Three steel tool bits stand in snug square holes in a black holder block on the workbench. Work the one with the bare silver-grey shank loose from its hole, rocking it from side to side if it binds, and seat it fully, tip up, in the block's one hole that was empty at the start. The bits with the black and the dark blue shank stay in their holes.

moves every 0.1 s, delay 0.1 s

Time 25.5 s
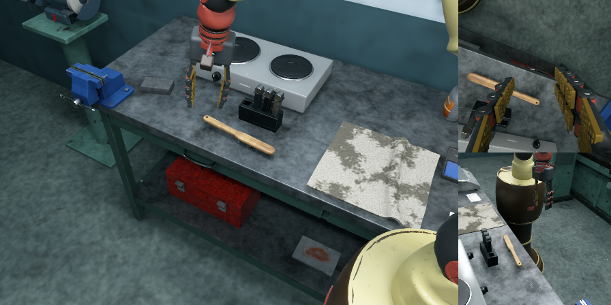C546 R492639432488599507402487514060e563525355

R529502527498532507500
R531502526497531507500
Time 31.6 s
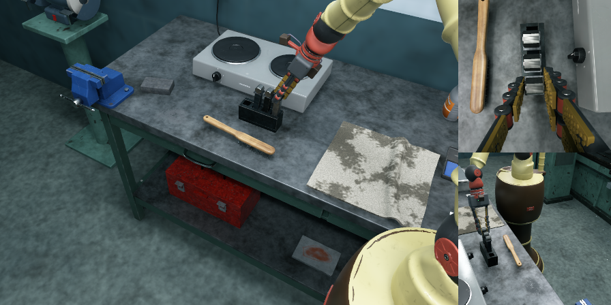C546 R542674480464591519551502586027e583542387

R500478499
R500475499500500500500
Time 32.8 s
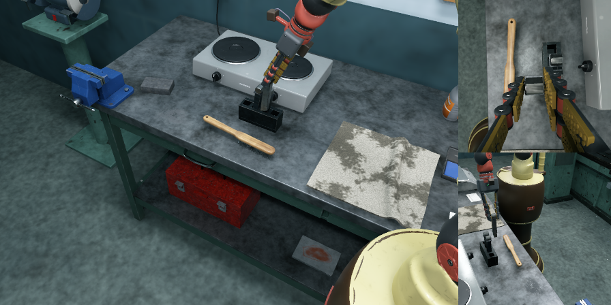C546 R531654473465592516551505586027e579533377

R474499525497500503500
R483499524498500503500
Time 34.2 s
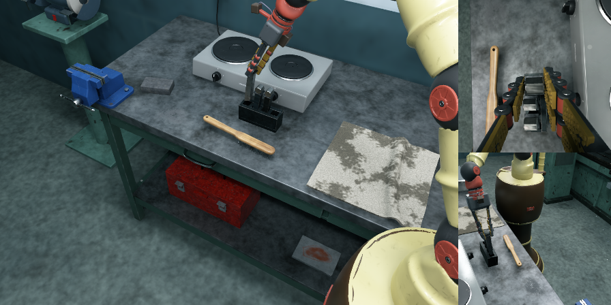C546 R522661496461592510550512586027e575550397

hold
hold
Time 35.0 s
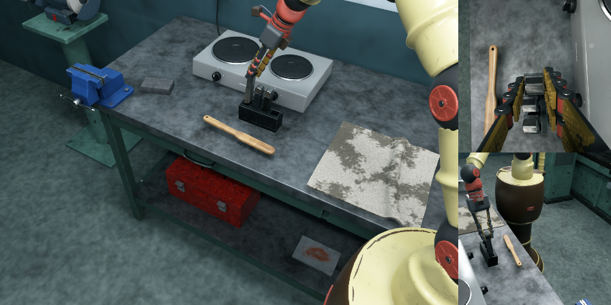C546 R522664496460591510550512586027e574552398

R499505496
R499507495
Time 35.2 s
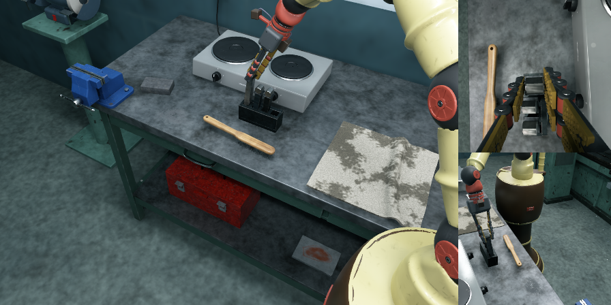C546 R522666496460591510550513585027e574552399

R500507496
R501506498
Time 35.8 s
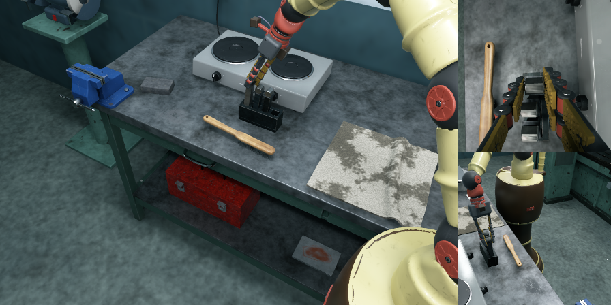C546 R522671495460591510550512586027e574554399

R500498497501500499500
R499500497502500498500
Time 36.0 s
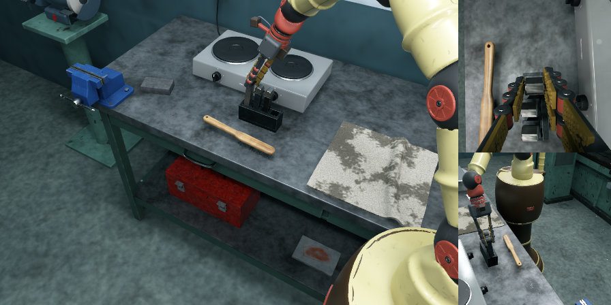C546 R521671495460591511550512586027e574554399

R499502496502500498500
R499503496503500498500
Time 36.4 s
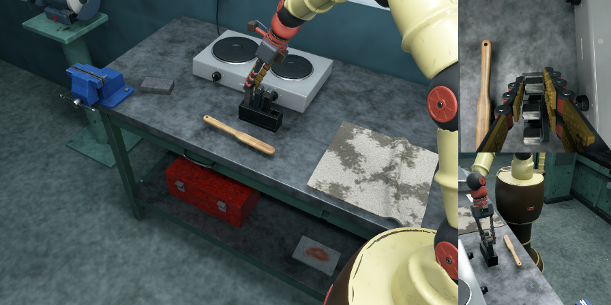C546 R521674494463592515551507586027e572553398

R499503496503500498500
R499501496
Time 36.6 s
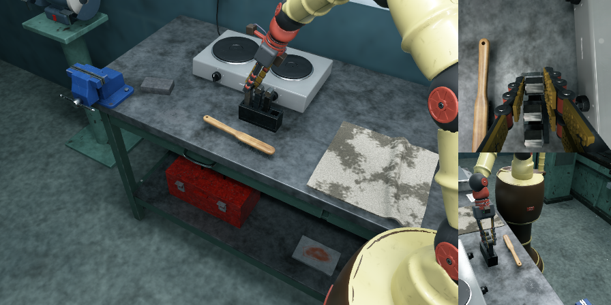C546 R520675494465592517551504586027e572553397

R499499497501500499500
hold
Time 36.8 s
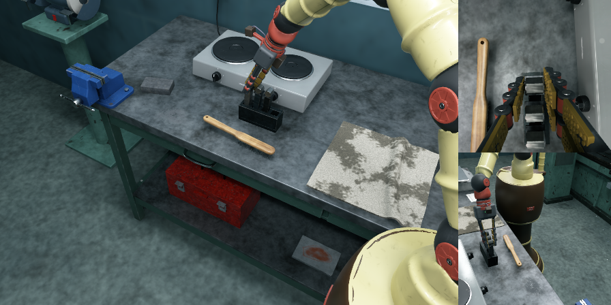C546 R520676493465592518551502586027e571553397

hold
hold
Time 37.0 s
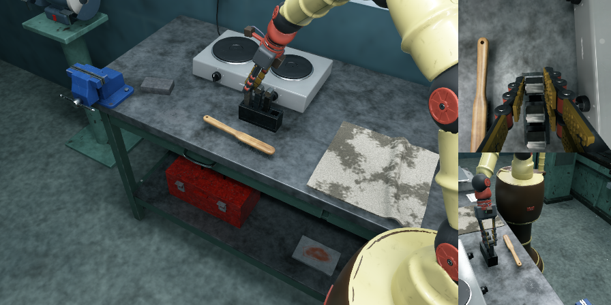C546 R520676493466592518551502586027e571553397

R501500499500500500514
R500500498500500500513
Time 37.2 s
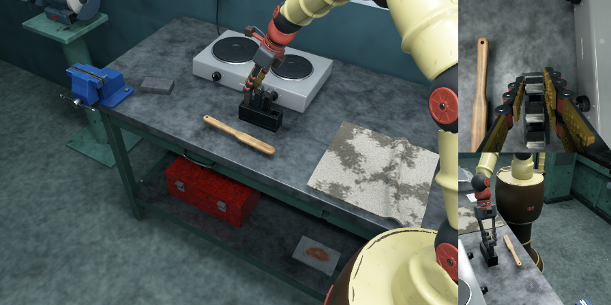C546 R520676493466592518551502586027e571553397

hold
hold
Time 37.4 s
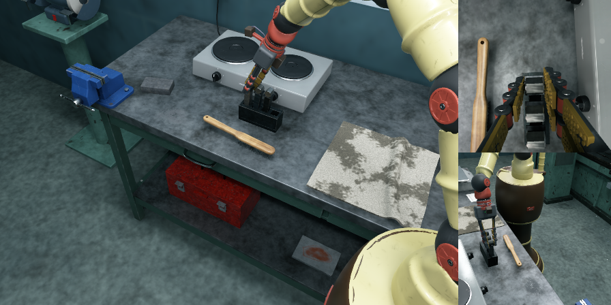C546 R520676493466592518551502586028e571553397

hold
R501497499
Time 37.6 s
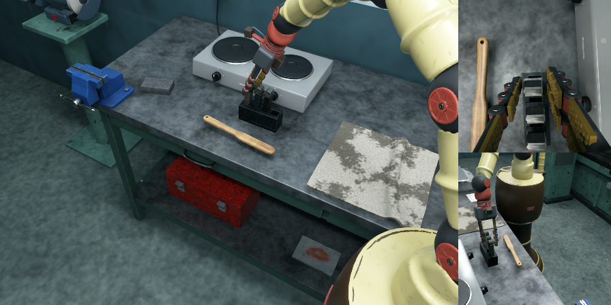C546 R520676493466592518551502586040e571553397

R502494498501500500520
R502489497
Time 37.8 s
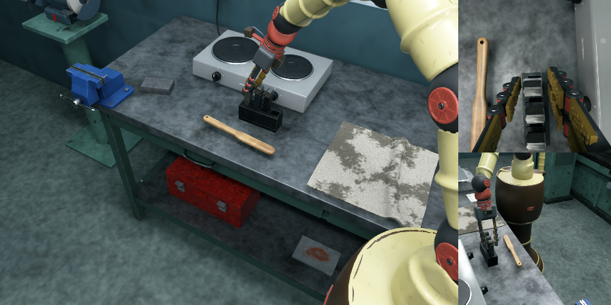C546 R520676493466592518551502586040e571553397

R503481496
R505474495
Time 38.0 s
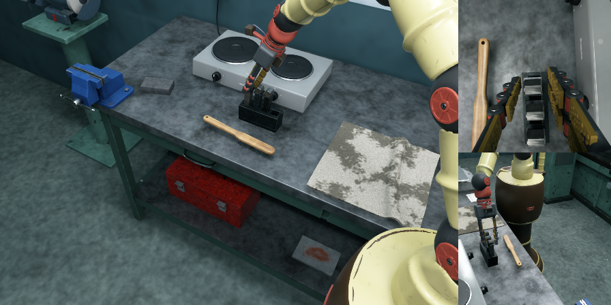C546 R520673493466592519551501586040e571552396

R506467494
R506462493
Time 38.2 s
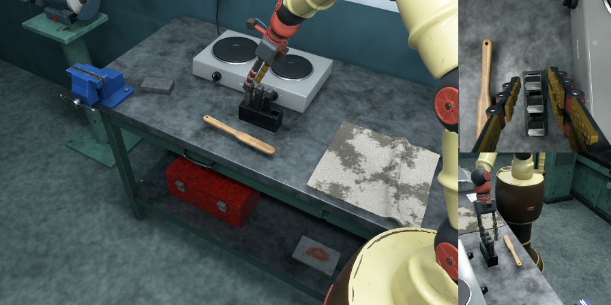C546 R521668492466592519551501586045e572549394

R506462493
R505466494
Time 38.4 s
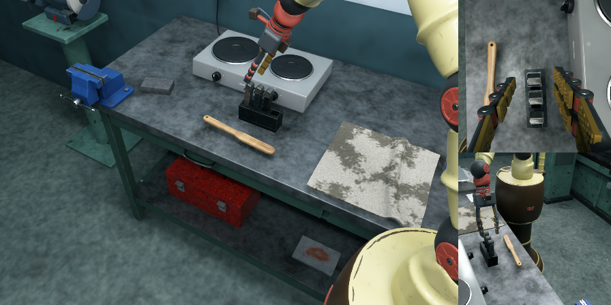C546 R523659491466592519551501586060e574544390

R503473496
R502480498
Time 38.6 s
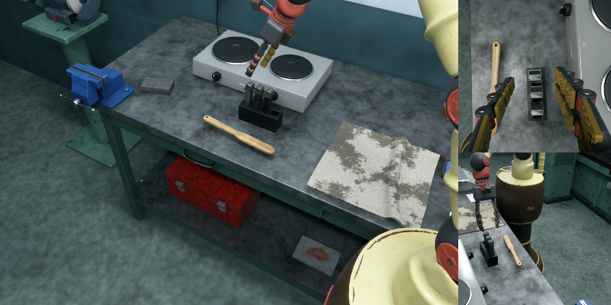C546 R524653490466592519551501586060e575541387

R502488498
hold
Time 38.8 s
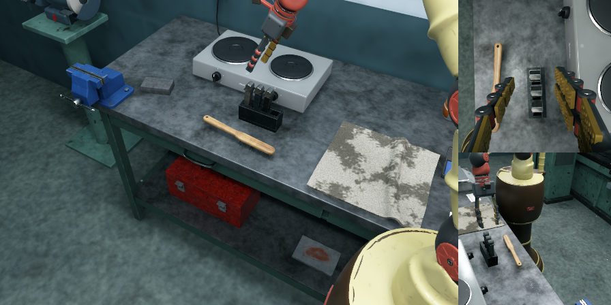C546 R524649490466592519551501586060e576539386

hold
hold
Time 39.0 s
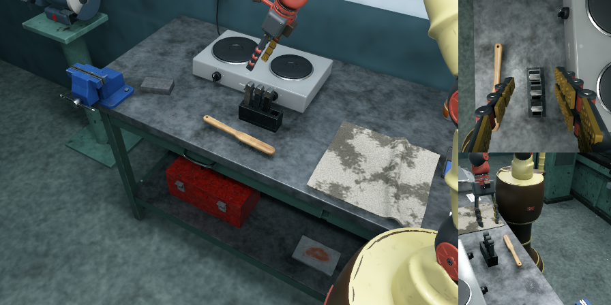C546 R524649490466592519551501586060e576539386

hold
hold
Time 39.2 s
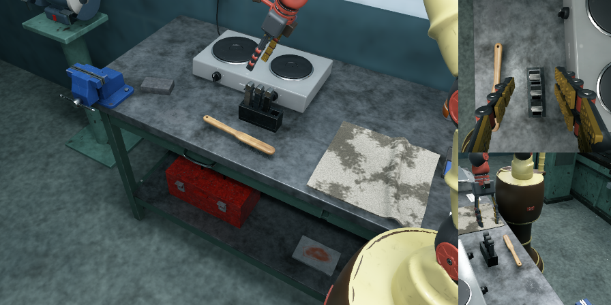C546 R524649490466592519551501586060e576539386

hold
hold
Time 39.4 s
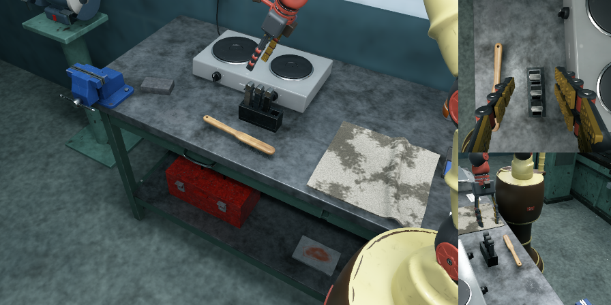C546 R524649490466592519551501586060e576539386

hold
hold
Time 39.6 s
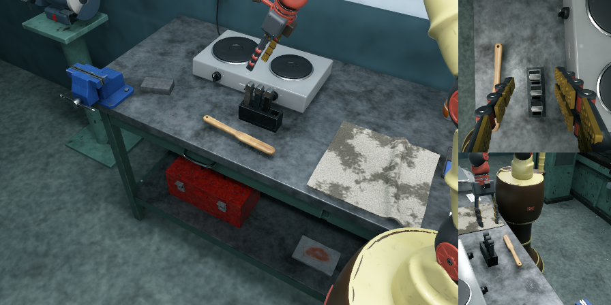C546 R524649490466592519551501586060e576539386

done
